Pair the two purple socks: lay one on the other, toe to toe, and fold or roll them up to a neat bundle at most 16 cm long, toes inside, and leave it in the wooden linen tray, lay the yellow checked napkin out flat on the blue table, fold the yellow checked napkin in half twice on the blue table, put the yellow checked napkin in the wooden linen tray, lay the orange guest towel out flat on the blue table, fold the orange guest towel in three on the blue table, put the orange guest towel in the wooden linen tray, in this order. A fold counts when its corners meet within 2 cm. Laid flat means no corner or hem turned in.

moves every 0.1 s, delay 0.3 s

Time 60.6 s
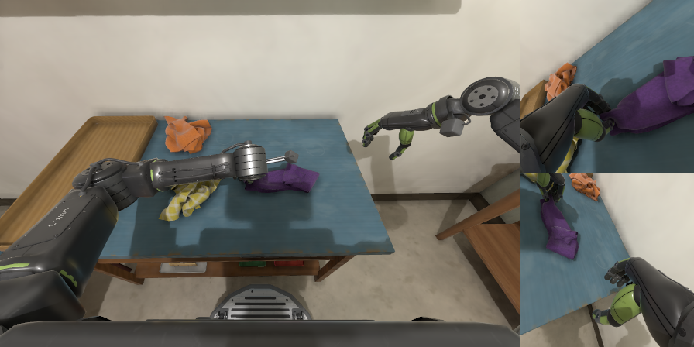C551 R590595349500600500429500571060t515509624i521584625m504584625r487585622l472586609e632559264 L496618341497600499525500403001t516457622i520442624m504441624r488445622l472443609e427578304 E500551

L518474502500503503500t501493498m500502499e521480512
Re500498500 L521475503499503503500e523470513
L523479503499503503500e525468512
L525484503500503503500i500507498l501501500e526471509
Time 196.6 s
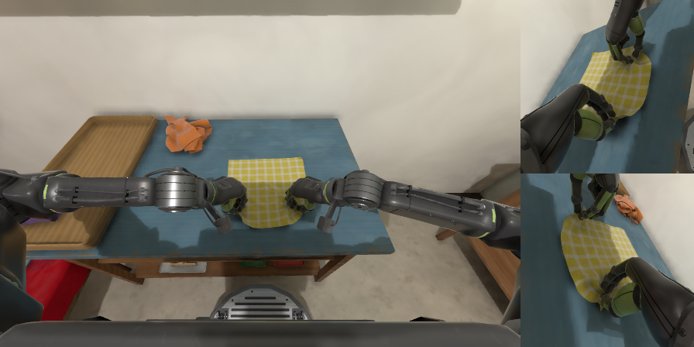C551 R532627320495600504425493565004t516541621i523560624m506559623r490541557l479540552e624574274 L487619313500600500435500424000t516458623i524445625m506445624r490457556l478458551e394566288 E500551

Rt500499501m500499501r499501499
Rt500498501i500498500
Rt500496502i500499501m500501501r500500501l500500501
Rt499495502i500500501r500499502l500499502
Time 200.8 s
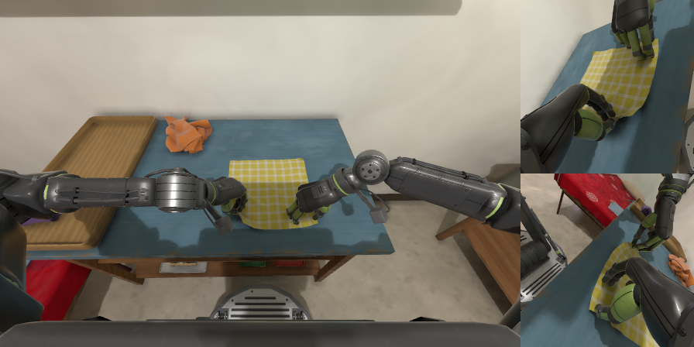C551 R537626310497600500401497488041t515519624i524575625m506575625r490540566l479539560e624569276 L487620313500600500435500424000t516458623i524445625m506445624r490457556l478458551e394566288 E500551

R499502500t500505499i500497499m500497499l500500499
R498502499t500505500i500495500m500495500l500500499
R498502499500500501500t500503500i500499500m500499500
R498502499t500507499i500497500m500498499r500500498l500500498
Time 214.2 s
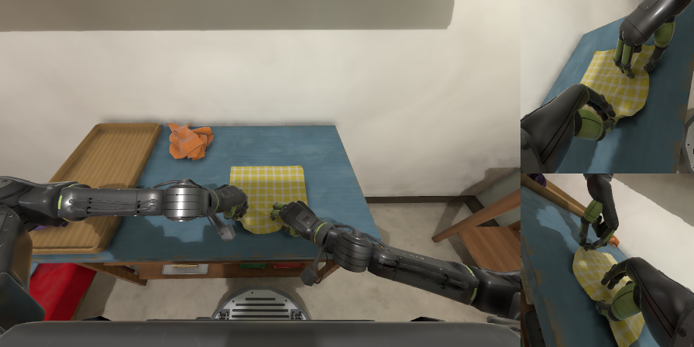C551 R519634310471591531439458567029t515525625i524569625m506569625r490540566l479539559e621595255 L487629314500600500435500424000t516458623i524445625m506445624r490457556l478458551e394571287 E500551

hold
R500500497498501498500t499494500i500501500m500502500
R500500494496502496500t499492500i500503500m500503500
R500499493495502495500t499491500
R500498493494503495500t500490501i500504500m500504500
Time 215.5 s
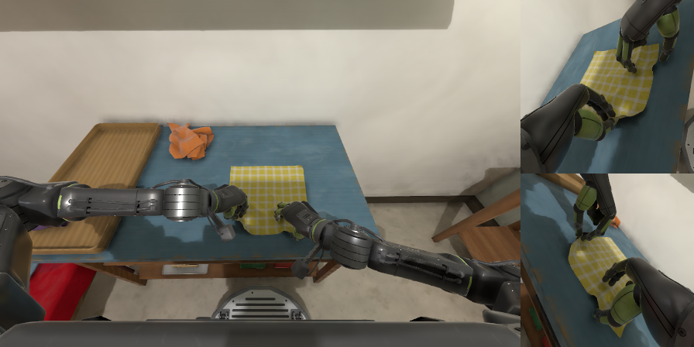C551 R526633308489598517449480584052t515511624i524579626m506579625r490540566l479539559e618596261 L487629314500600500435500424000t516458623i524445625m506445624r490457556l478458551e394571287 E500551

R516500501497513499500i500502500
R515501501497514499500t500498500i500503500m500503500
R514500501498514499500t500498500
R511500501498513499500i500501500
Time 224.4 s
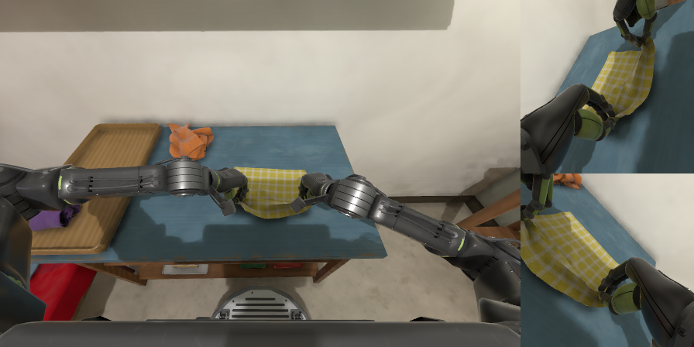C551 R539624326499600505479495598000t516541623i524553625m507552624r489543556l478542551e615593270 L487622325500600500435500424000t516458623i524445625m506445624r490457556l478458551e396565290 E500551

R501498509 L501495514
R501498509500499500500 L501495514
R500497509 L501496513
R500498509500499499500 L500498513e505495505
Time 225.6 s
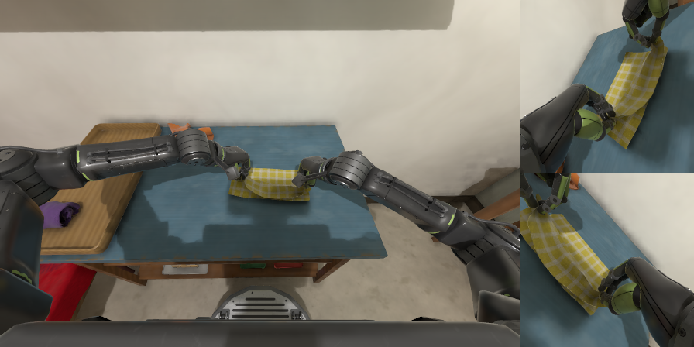C551 R540624340499600502473498596000t516541623i524553625m507552624r489543556l478542551e612590277 L487621345500600500435500424000t516458623i524445625m506445624r490457556l478458551e402563296 E500551

R500504509500499500500 L501507511
R500505509499499500500 L500507511
R501506509499498500500 L500508511
R501506508 L501509511
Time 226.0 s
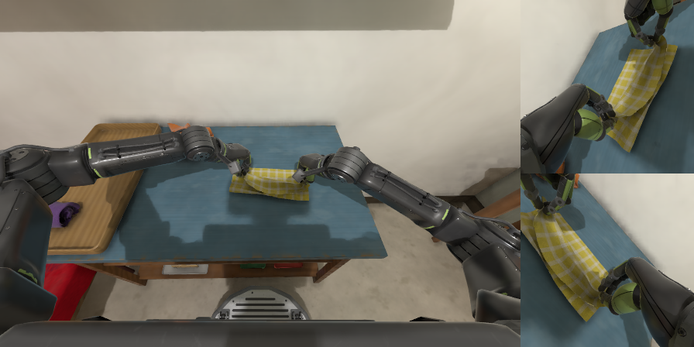C551 R540626344500600502472498596000t516541623i524553625m507552624r489543556l478542551e611591278 L488624350500600500435500424000t516458623i524445625m506445624r490457556l478458551e405564297 E500551

R501506506500498500500 L501508509
R501504505 L501506506
R500502503 L500503503501500500500
hold
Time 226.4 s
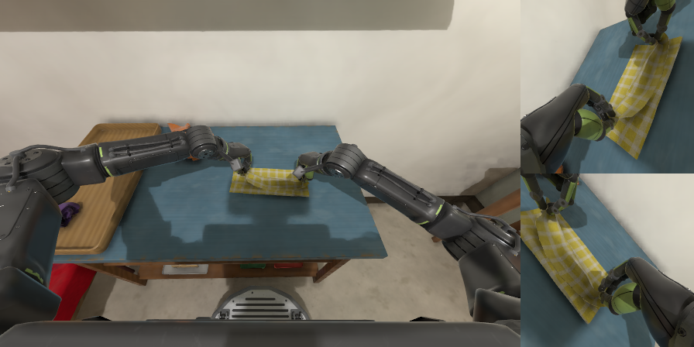C551 R541629348500600500469499595000t516541623i524553625m507552624r489543556l478542551e610591279 L488628356500600500435500424000t516458623i524445625m506445624r490457556l478458551e407566299 E500551

R500499499500500499500
hold
hold
R500496498498500500500 L499495498498500500500
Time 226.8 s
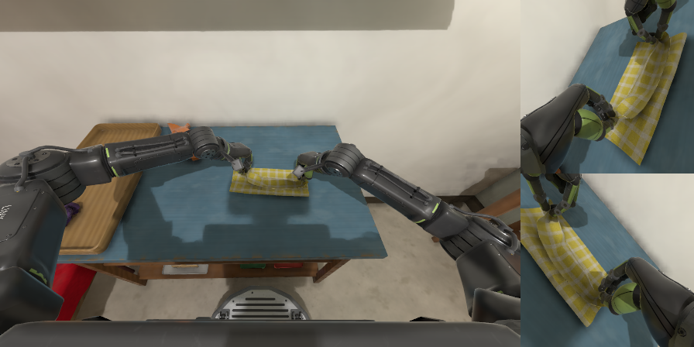C551 R541630349500600500469500595000t516541623i524553625m507552624r489543556l478542551e609591279 L488629357500600501435500424000t516458623i524445625m506445624r490457556l478458551e408567299 E500551

R499493497496500500500 L498490497496500500500
R500492496495500500500 L497486497495500500500
R500492495495500500500 L497486495495500500500e499488502
R500492495495500500500 L497487494495500500500
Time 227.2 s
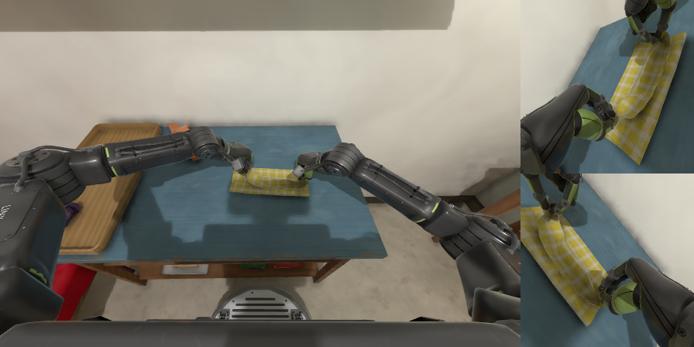C551 R541629349500600498469502595000t516541623i524553625m507552624r489543556l478542551e609590280 L488628356500600498435499424000t516458623i524445625m506445624r490457556l478458551e408566299 E500551

R499492495496500500500 L497487494496500500500
R499494493496500500500 L497489493496500500500
R499495491495500500500 L497491491495500500500
R500495490495500500500 L497492489495500500500
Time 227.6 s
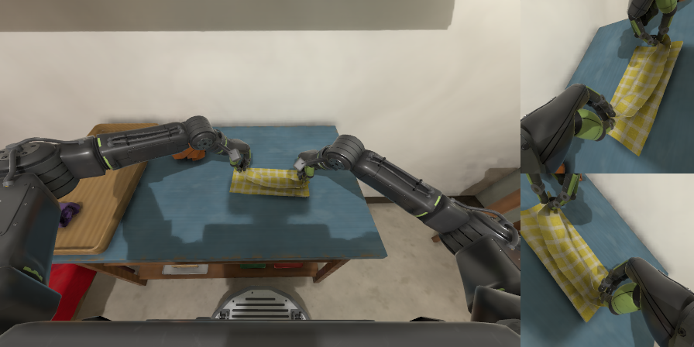C551 R541626347500600491469509595000t516541623i524553625m507552624r489543556l478542551e609589282 L487623354500600491435493425000t516458623i524445625m506445624r490457556l478458551e407562299 E500551

R500495489495500500500 L497492488495500501500
R499495489495500500500 L498493488495500501500
R499496490496500500500 L498493488495500500500
R499497492496500500500 L498494490495500500500
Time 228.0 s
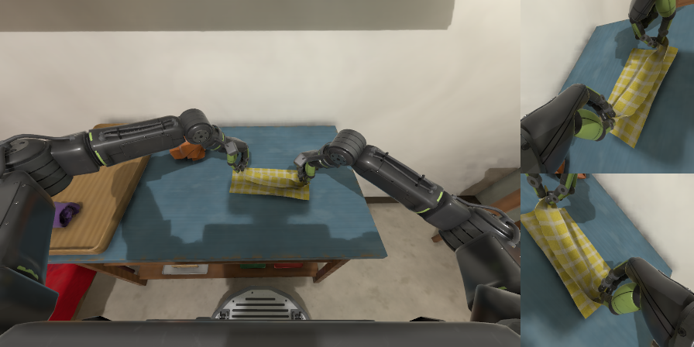C551 R541624342500599483469516594000t516541623i524553625m507552624r489543556l478542551e609588282 L485619349500599483435487425000t516458623i524445625m506445624r490457556l478458551e405560299 E500551

R500497493495500500500 L498495492496500500500
hold
hold
R500499498
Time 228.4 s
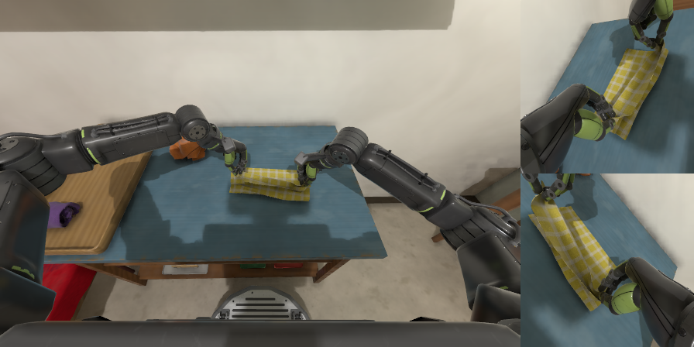C551 R541623338500597476469522592000t516541623i524553625m507552624r489543556l478542551e609587283 L485617345500597477435482426000t516458623i524445625m506445624r490457556l478458551e404559298 E500551

hold
R500499499
hold
hold
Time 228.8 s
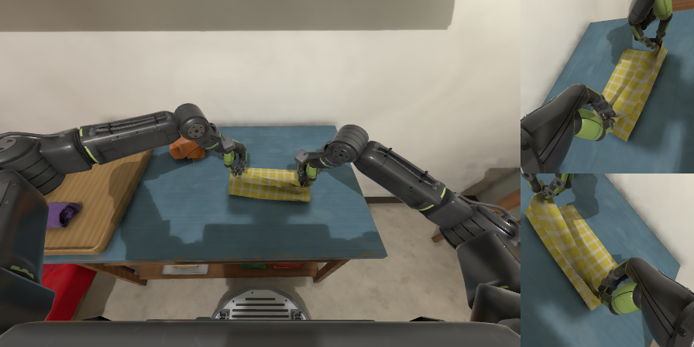C551 R541623338500597476469523592000t516541623i524553625m507552624r489543556l478542551e609587283 L484617345500597476435482426000t516458623i524445625m506445624r490457556l478458551e404559298 E500551

L500500499
R500502501 L500503500499500500500
R500505503499500500500 L500507502
R500508504498500500500 L500510504499500500500
R500508505 L500511505498500500500
R501508505499500500500 L500511505
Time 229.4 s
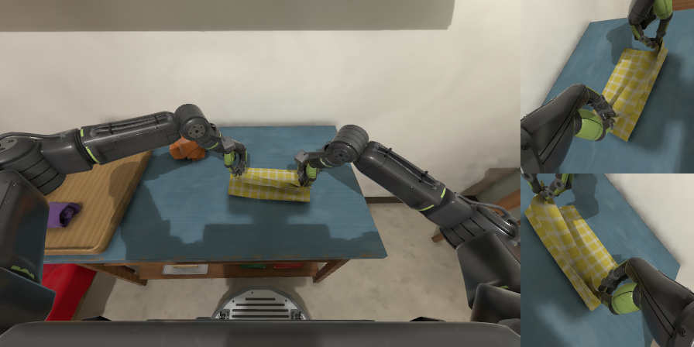C551 R541624339500597475469524592000t516541623i524553625m507552624r489543556l478542551e608588283 L485619346500597475435481427000t516458623i524445625m506445624r490457556l478458551e405560299 E500551

R501507506499500500500 L500511505499500500500
R500506505499500500500 L500511505499500500500
R500506505499500500500 L500510505499500500500
R501505506498500500500 L500509506499500500500
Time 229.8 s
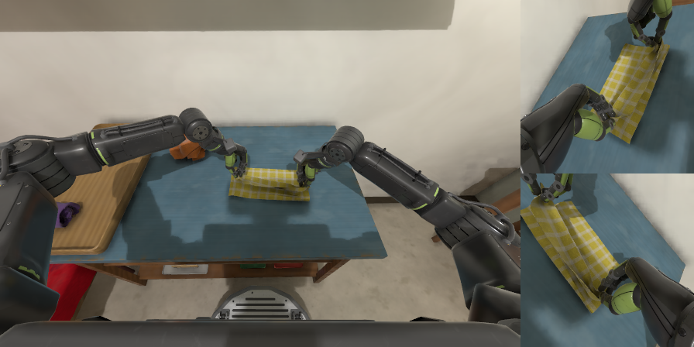C551 R541628341500596473469526591000t516541623i524553625m507552624r489543556l478542551e607589284 L485623348500596473435479427000t516458623i524445625m506445624r490457556l478458551e407562300 E500551

R501505506 L501509506499500499500
R501504506499500500500 L501508506499500500500
R500504505499500500500 L500507506499500500500
R500503505 L500506506499500500500
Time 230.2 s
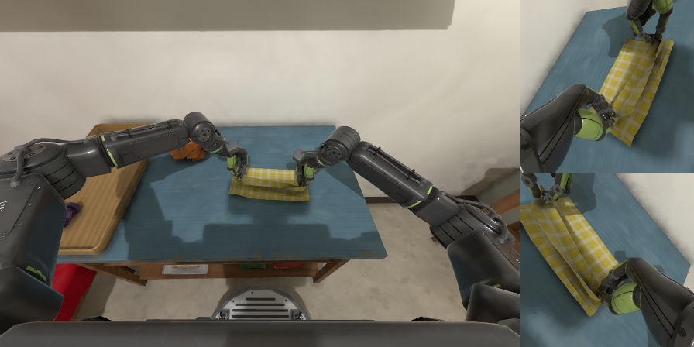C551 R541631344500595470469528591000t516541623i524553625m507552624r489543556l478542551e605589285 L485629351500596471434478428000t516458623i524445625m506445624r490457556l478458551e410565301 E500551

R501503505 L500506506
R501502505 L500505505
R501502504 L500503504e505499503
R500501502 L500501502
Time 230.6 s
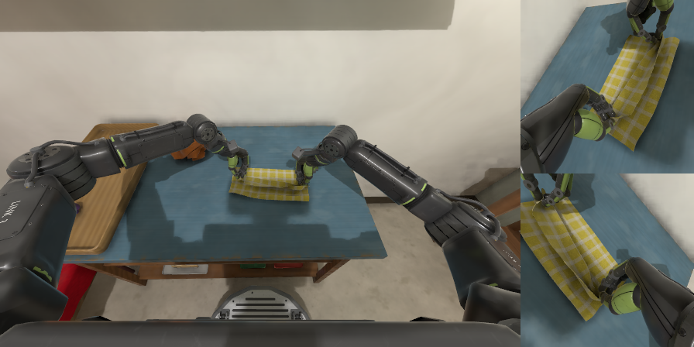C551 R541633347500595469469529590000t516541623i524553625m507552624r489543556l478542551e603589286 L485632354500595469434477428000t516458623i524445625m506445624r490457556l478458551e413567302 E500551

hold
hold
hold
R500499501 L500499501500502499500
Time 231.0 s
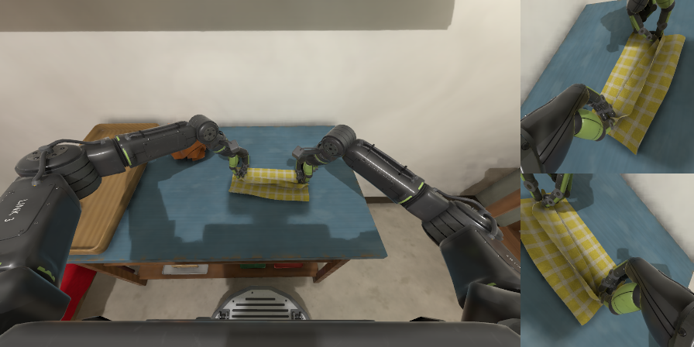C551 R542634348500595469469529590000t516541623i524553625m507552624r489543556l478542551e603590287 L485633355500595469434477428000t516458623i524445625m506445624r490457556l478458551e414567302 E500551

R500499503 L500499503500504498500
R500499504 L500499504500505498500
R501499504 L499499504500505499500
R501499504 L499499504500505499500
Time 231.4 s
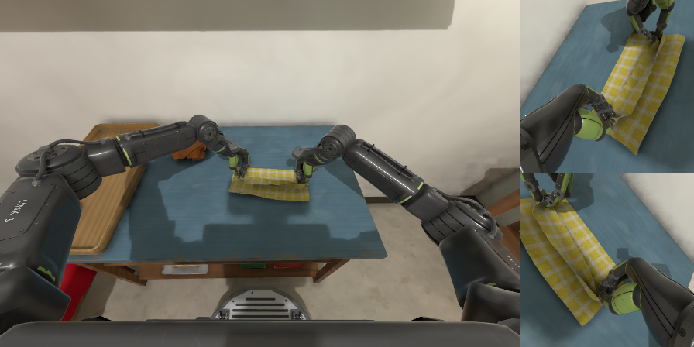C551 R542634349500595469469529590000t516541623i524553625m507552624r489543556l478542551e602590287 L485633356500595469432478430000t516458623i524445625m506445624r490457556l478458551e415567303 E500551

R500499504 L500498504500506498500
R500500503 L500499504500506498500
R500500502 L499500504501506498500
R500499502502500500500t500508497i498496498m499497498r500499502l500500501 L499499504501506498500
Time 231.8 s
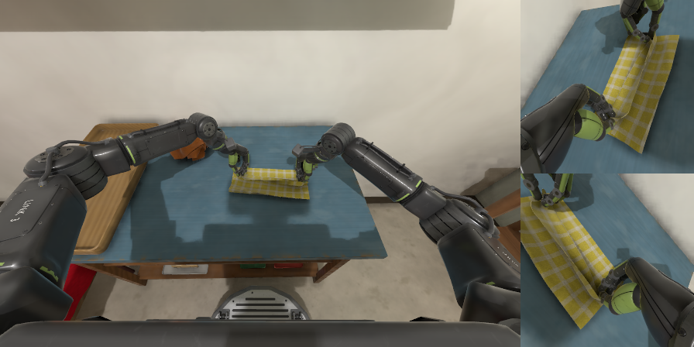C551 R542634351500595469469529590000t516541623i524553625m507552624r489543556l478542551e601589288 L485633358500595469427479435000t516458623i524445625m506445624r490457556l478458551e417568303 E500551

R499498502505500500500t499498500i499503500m499505500r500499504l500499503 L499498504500506498500
R499498501506500500500t499491501i499509500m500510501r501498508l501497506 L500499504500506498500
R499498502507500500500t499489502r500499505l501498507e504499498 L500499503500506498500
R500498503507500500500t499487502i500511501m500510502 L500499502500506498500
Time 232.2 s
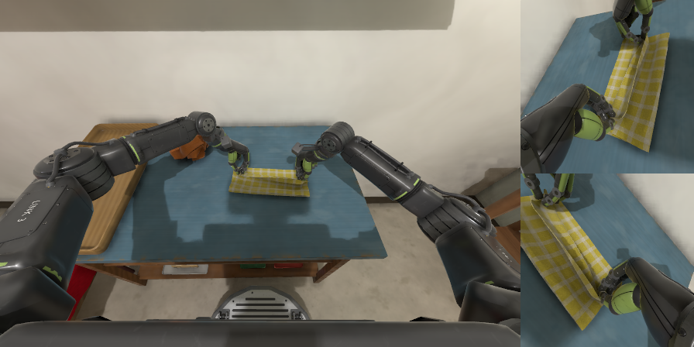C551 R542634352500596472469526591000t516542623i524554625m506553624r490542558l478541552e601590288 L485633360500595470420482443000t516458623i524445625m506445624r490457556l478458551e419570304 E500551

R499498504506500500500t500492501i500507501m500506501r500500502l500500502 L500500502500506498500
R499499505506500500500t500495500i500505500m500505500l500500501 L500500502500506498500
R500498506506500500500t500497500i500503500m500504500r500500502 L499499502500506498500
R501498508506500500500r500500502
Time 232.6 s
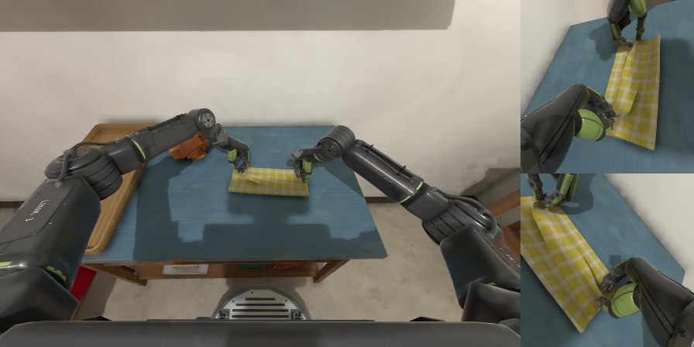C551 R542634354500598481469518593020t515529624i523564625m506564625r490541563l479539559e603589286 L485633362500595469415484449000t516458623i524445625m506445624r490457556l478458551e422571305 E500551

R501497509506500500500t500497500i500503500m500503500
R500497510506500500500 L500499499
R501496510506500500500t500497500i500502500m500502500
R501496508506500500500
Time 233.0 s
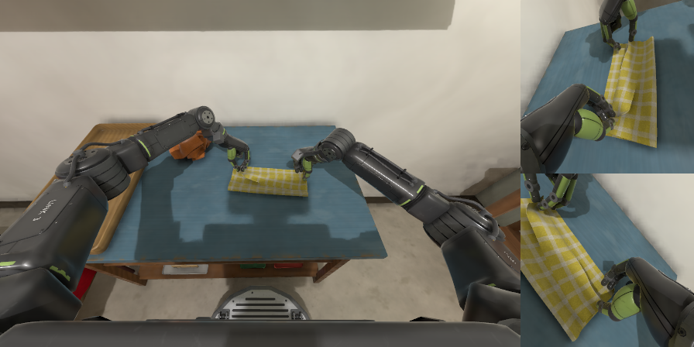C551 R542633359500600490469509595029t515525624i523569625m506569626r490540566l478539559e603590286 L485633363500595469412486455000t516458623i524445625m506445624r490457556l478458551e424572305 E500551

R502495507506500500500t500498500i500502500m500502500
R502492506504498500500
R504488505501496500500t500498500i500502500m500502500
R506483504500496500500
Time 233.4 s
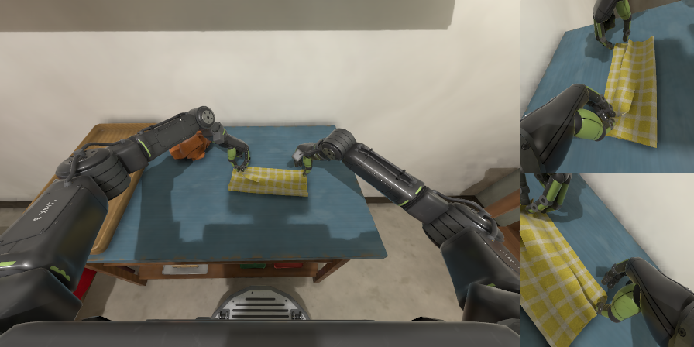C551 R542632362500600498469502595033t515523624i523571625m506571626r490540566l478539559e603590285 L485634363500595469412486455000t516458623i524445625m506445624r490457556l478458551e424572305 E500551

R507480503500496500500t500498500i500502500m500502500
R505481502500495500500
R504485501500495500500
R503491500
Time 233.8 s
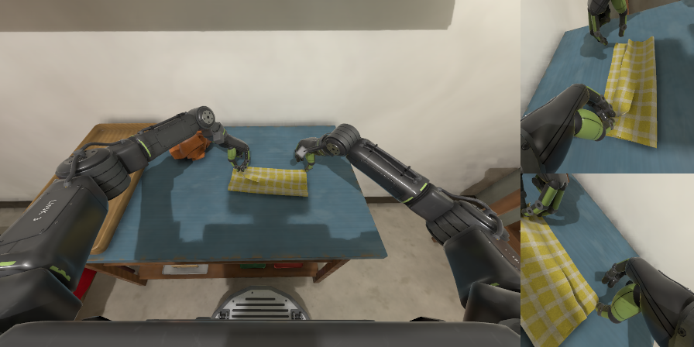C551 R545626365500600500463500593037t514521624i523573625m506574626r490540566l478539559e605587286 L485634363500595469412486455000t516458623i524445625m506445624r490457556l478458551e424572305 E500551

hold
hold
hold
R495498496501499500500 L499496498500497501500
